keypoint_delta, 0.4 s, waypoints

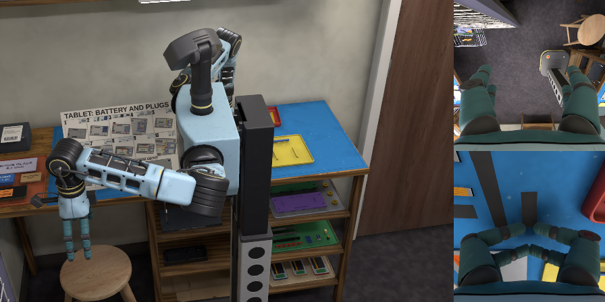R 2 1371 2015, 1 100 -5, 98 0 22, 9, tips 19 -12 109, 19 13 109, -19 6 107, -19 -6 107. L -335 937 959, 0 100 0, -16 0 99, 112, tips 19 66 131, 19 -66 131, -19 -66 131, -19 66 131. Base. Camera 2227, 0 59 81, 100 -1 0

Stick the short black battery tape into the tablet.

R499499500509501501491501497t500506496i500491493m500494496r500506496 L500500500 B500500500
